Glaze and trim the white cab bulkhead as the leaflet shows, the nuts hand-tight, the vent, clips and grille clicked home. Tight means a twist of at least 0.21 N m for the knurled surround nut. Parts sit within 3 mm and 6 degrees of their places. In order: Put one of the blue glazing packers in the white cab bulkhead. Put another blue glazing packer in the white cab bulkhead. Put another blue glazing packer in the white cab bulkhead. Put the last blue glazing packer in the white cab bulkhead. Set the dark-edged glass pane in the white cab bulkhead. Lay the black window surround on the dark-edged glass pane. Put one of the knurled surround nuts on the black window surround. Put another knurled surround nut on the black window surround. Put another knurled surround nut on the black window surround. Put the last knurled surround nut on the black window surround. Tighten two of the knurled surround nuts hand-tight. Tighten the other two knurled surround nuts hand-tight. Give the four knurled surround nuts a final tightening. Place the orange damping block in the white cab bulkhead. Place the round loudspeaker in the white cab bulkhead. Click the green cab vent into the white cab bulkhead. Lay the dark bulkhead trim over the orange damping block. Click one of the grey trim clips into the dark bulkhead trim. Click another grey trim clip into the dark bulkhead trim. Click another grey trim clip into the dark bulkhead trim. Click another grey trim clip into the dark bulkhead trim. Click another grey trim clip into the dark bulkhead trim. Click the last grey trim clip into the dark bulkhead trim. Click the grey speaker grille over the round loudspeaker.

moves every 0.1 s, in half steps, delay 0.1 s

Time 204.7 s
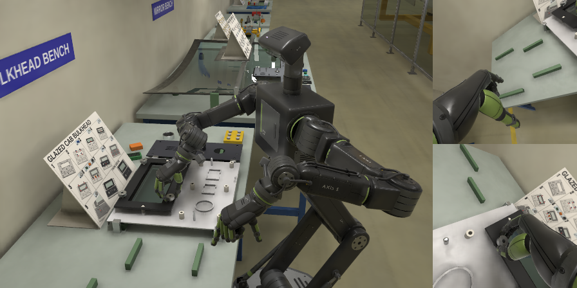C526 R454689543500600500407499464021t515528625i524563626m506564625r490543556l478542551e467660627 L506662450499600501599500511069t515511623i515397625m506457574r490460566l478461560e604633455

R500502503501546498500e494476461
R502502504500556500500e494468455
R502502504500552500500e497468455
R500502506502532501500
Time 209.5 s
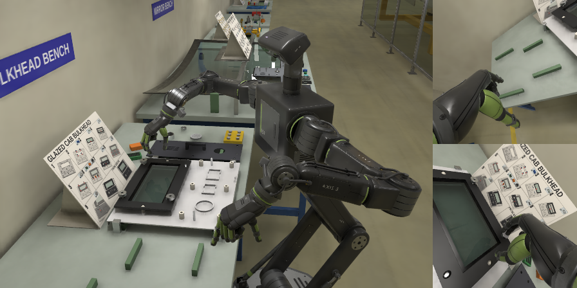C526 R433677613500600500409500459045t515516625i523577626m506577625r490540566l479539560e489633693 L506662450499600501599500511069t515511623i515397625m506457574r490460566l478461560e604633455

R472498603500480500500
R473498606499480502500
R472498603502480501500
R471498601502480501500
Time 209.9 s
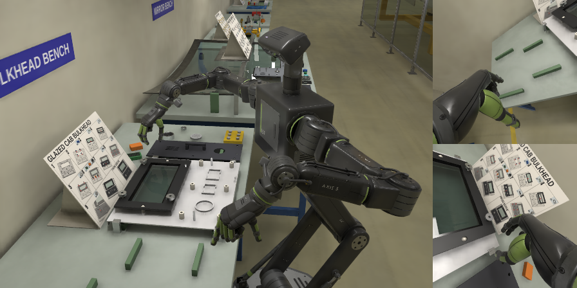C526 R427677636500600499416500446045t515516625i523577626m506577625r490540566l479539560e502631702 L506662450499600501599500511069t515511623i515397625m506457574r490460566l478461560e604633455

R471500599500480500500
R471502599500480500500
R469500600502480501500
R469498600502480501500
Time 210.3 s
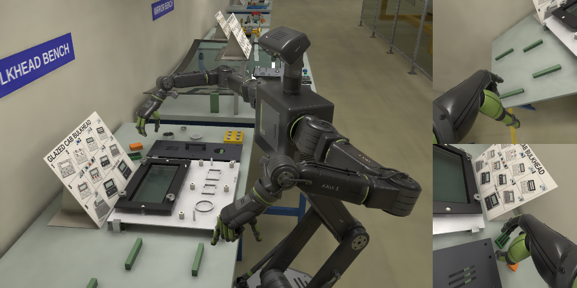C526 R420677658500600499425500434045t515516625i523577626m506577625r490540566l479539560e506631704 L506662450499600501599500511069t515511623i515397625m506457574r490460566l478461560e604633455

R471498599500478500500
R471498601500478500500e463502482
R476506583502484501500e464500480
R484516555502490501500
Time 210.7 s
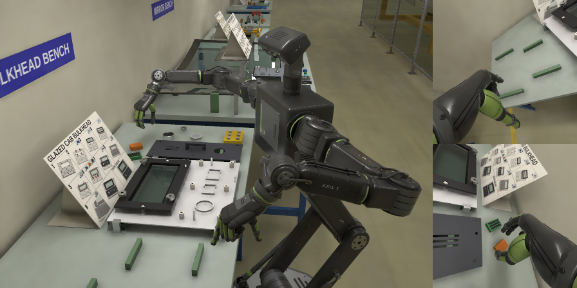C526 R413677680500600499436499423045t515516625i523577626m506577625r490540566l479539560e501632701 L506662450499600501599501511069t515511623i515397625m506457574r490460566l478461560e604633455

R492518530503494500500
R500508513
hold
hold
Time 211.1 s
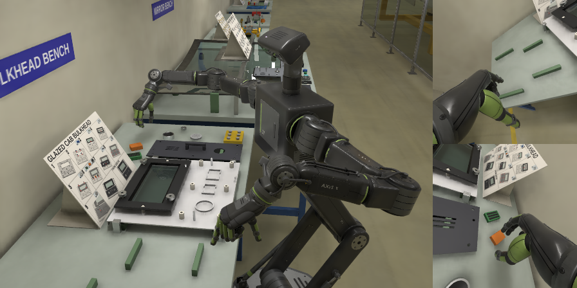C526 R411680688500600499440499420045t515516625i523577626m506577625r490540566l479539560e496632699 L506662450500600501599500511069t515511623i515397625m506457574r490460566l478461560e604633455

hold
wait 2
R500498497
hold
hold
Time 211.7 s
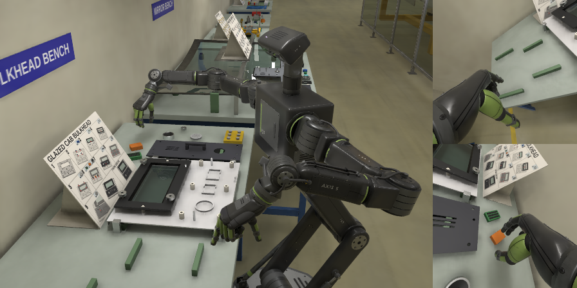C526 R411680688500600500440500420045t515516625i523577626m506577625r490540566l479539560e496632699 L506662450500600501599500511069t515511623i515397625m506457574r490460566l478461560e604633455

hold
B500500498
B499498489
B497495472
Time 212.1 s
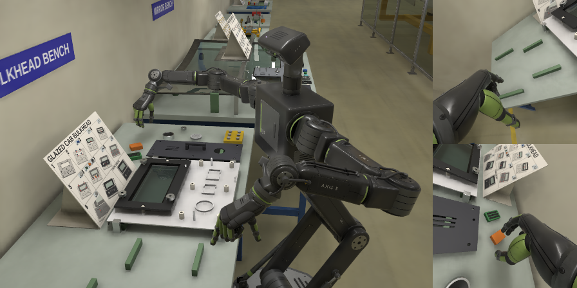C526 R411680688500600500440500420045t515516625i523577626m506577625r490540566l479539560e496632699 L505662451499600501599500511069t515511623i515397625m506457574r490460566l478461560e603633455

B496492455
B495490443
B494490440
B494490441
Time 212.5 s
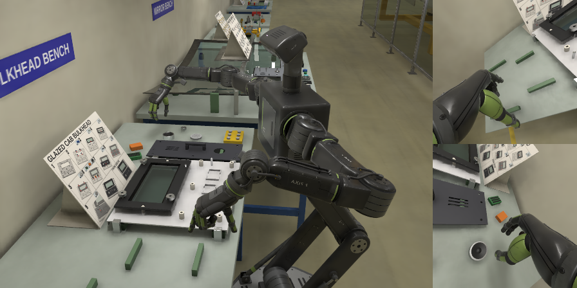C526 R429680713500600500429500429045t515516625i523577626m506577625r490540566l479539560e512632710 L488662464500600501600500496069t515511623i515397625m506457574r490460566l478461560e588633455

B495491450
B496494464
B498497482
hold
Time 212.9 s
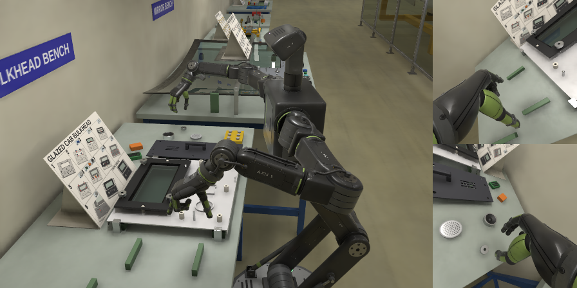C526 R449681734500600499420499440045t515516625i523577626m506577625r490540566l479539560e533632720 L474662480500600500599500483069t515511623i515397625m506457574r490460566l478461560e570633457

hold
hold
hold
hold
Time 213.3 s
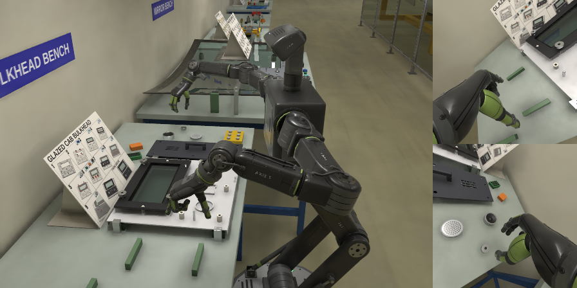C526 R449680734500600500420500440045t515516625i523577626m506577625r490540566l479539560e534632721 L474662479500600501599500483069t515511623i515397625m506457574r490460566l478461560e569633457

R509520502
R514544502
R511566502
R507576501
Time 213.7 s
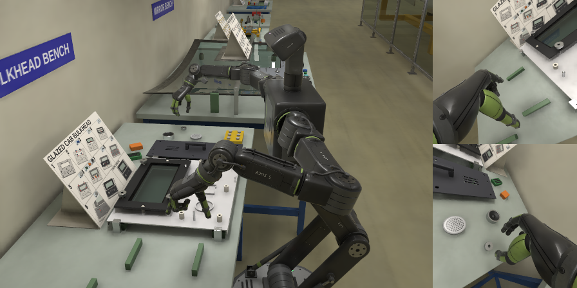C526 R451687735500600500420500440045t515516625i523577626m506577625r490540566l479539560e535634721 L474662480500600501599500483069t515511623i515397625m506457574r490460566l478461560e569633457

R502566501
R502546501
R500520500
R501504498
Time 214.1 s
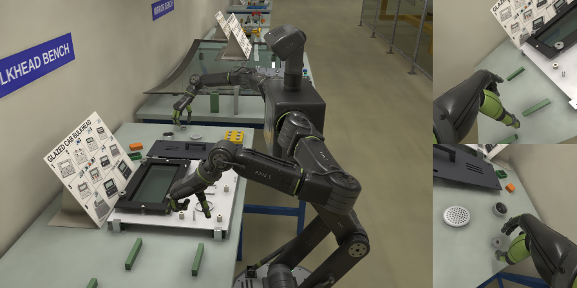C526 R451700735500600500420500440045t515516625i523577626m506577625r490540566l479539560e534638720 L474662480500600501599500483069t515511623i515397625m506457574r490460566l478461560e569633457

hold
hold
hold
R500510497
R498522496501502498500
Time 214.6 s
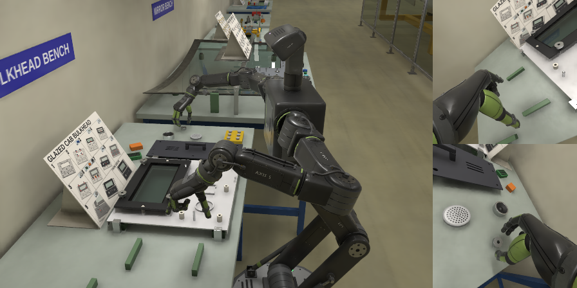C526 R451700735500600500420500440045t515516625i523577626m506577625r490540566l479539560e534638720 L474662480500600501599500483069t515511623i515397625m506457574r490460566l478461560e569633457

R498526496
R501520498
R503512500
R503508500
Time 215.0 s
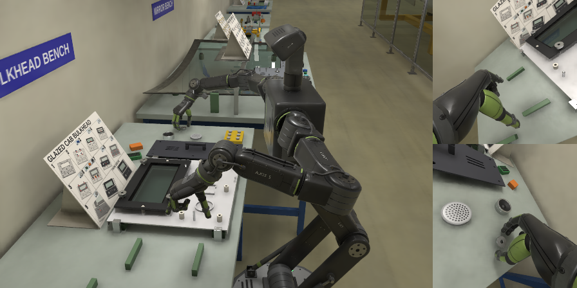C526 R451705734501600500420501440045t515516625i523577626m506577625r490540566l479539560e533640720 L474662480500600501599500483069t515511623i515397625m506457574r490460566l478461560e569633457

hold
hold
R500498500
hold
hold
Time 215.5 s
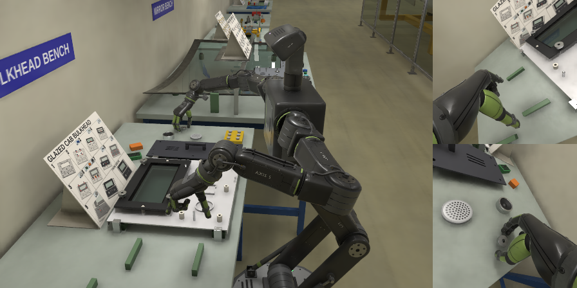C526 R451707734501600500420501441045t515516625i523577626m506577625r490540566l479539560e532640720 L474662480500600501599500483069t515511623i515397625m506457574r490460566l478461560e569633457

hold
Rt500512500i500488500m500488500
hold
Rt500512500i500487500m500487500
Rt500509500m500494500
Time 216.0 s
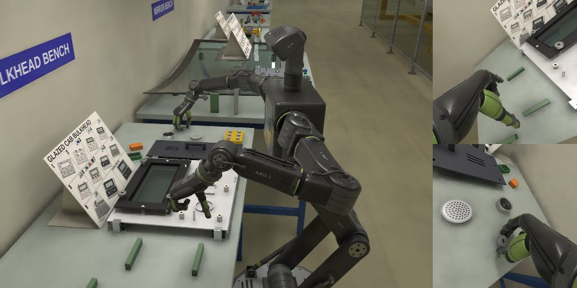C526 R451707734501600500420501440028t515525625i524568626m506568626r490540566l479539560e532640720 L474662480500600501599500483069t515511623i515397625m506457574r490460566l478461560e569633457

Rt500501499i500498499m500499499
Rt501507497i499496498m500497498r500500499l500500499
Rt501514495i499493497m500494497r500500497l501500497
Rt502519494i499491497m499492497
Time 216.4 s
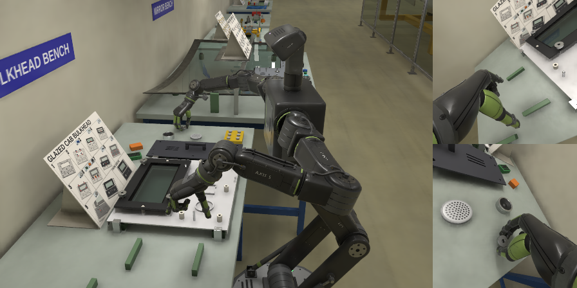C526 R451707734501600500420501440023t515526625i524565626m506564625r490540566l478539559e532640720 L474662479500600501599500483069t515511623i515397625m506457574r490460566l478461560e569633457

Rt502517495r500500497l501501497
Ri498491498r500500497l501501497
Rr500500497
Rr500500497l500500498
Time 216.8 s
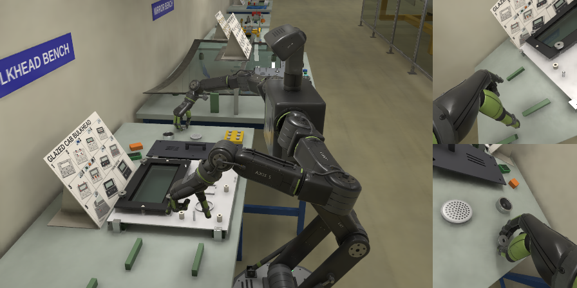C526 R451707734501600500420501440021t515528624i524564625m506564625r490540562l479540555e532640720 L474662480500600501599500483069t515511623i515397625m506457574r490460566l478461560e569633457

R501496498
R501492498t501516496i499490497r500501497l500500498
R501476498
R501456498
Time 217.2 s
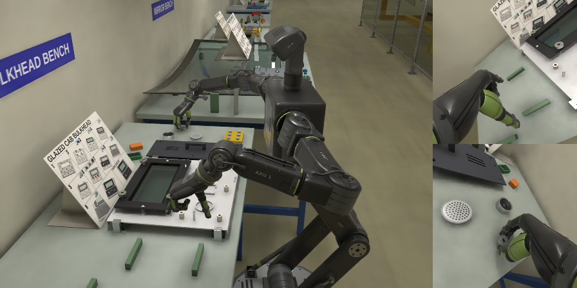C526 R451706734501600500420501440021t515528624i524564626m506564625r490540559l479540553e533640720 L474662480500600501599500483069t515511623i515397625m506457574r490460566l478461560e569633457

R503432497r500501499l500501499
R505412491
R506412468
R509430437r499501499l500501499
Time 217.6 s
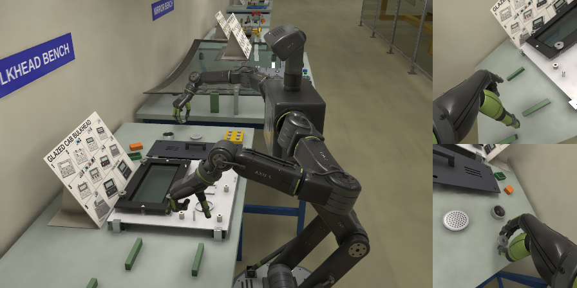C526 R451693733500600500420501440021t515528624i524564626m506563625r490541557l479541552e536636721 L474662480500600501599500483069t515511623i515397625m506457574r490460566l478461560e569633457

R510456411
R512480397
R512494394
R512498391
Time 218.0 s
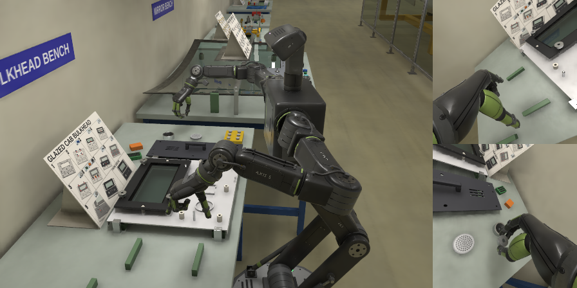C526 R453683716501600501420501441021t515528624i524564626m506563625r490542556l478542551e544632723 L474662479500600501599500483069t515511623i515397625m506457574r490460566l478461560e569633457

R510498393
R512498394
R512498394
R510500393e483500498
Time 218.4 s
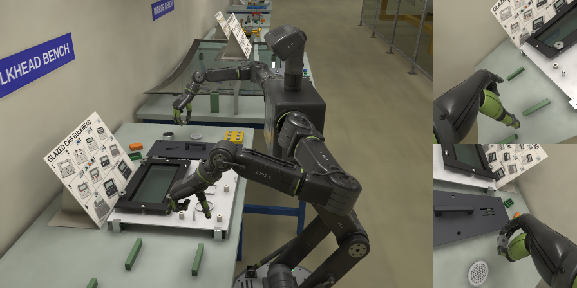C526 R455683693501600501420501441020t515528624i524564626m506564625r490542556l478542551e546632724 L474662479500600501599500483069t515511623i515397625m506457574r490460566l478461560e569633457

R510500393e473500498
R509498394499500502500e466502494
R511500396
R509498397
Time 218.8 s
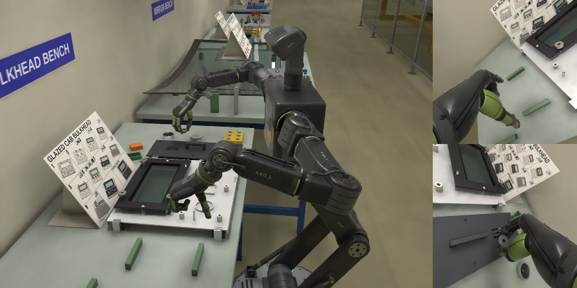C526 R457683669500600501420500440020t515528624i524564626m506564625r490542556l478542551e540632723 L474662479500600501599500483069t515511623i515397625m506457574r490460566l478461560e569633457

R511498396
R511496398
R512496397
R515496394
